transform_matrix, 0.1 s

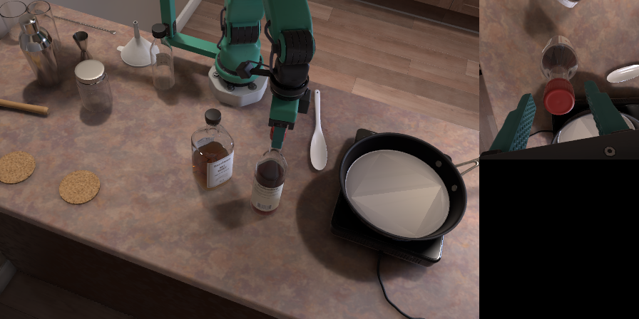R 361 207 1208, 0 0 -100, -98 -19 0, 55. Camera 982 306 1969, -56 -16 -81, -35 94 6
matrix: 0.191 -0.982 -0.002 0.361 -0.982 -0.191 -0.001 0.207 0.001 0.002 -1.000 1.208; gripper: 0.055

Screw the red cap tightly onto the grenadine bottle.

matrix: 0.191 -0.982 -0.002 0.361 -0.982 -0.191 0.001 0.207 -0.001 0.002 -1.000 1.212
